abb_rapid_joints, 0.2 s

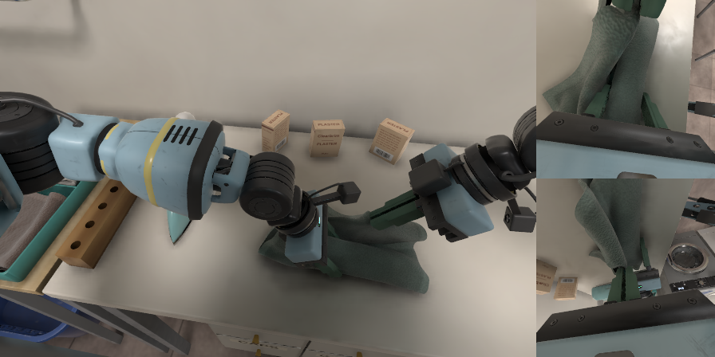R joints 135 54 -108 121 -67 50 -32, 436 -123 949, 1 56 -83, -100 0 -1, 3. L joints 114 21 -102 109 81 -44 -1, 421 -73 842, 0 -57 -82, -100 0 0, 53. Torso joints 382. Base. Head 9 49. Camera 200 12 1282, 65 10 -75, 15 -99 0
T_ROB_R: MoveAbsJ [134.9,54.1,-107.9,121.3,-67.1,50.4,-32.2], vmax, fine, tool0;
T_ROB_R: g_MoveTo 3.3;
T_ROB_L: MoveAbsJ [113.6,21.2,-101.8,109.0,81.4,-44.2,-1.2], vmax, fine, tool0;
T_ROB_L: g_MoveTo 52.5;
Set_torso [382.3];
Set_base [0.0,0.0,0.0];
Set_head [8.7,48.6];

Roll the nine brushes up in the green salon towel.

T_ROB_R: MoveAbsJ [134.9,56.0,-108.8,126.3,-70.2,49.0,-28.7], vmax, fine, tool0;
T_ROB_R: g_MoveTo 3.0;
T_ROB_L: MoveAbsJ [113.6,21.1,-101.9,108.8,81.6,-44.2,-1.3], vmax, fine, tool0;
T_ROB_L: g_MoveTo 51.8;
Set_base [0.0,0.1,0.0];
Set_head [8.9,48.6];
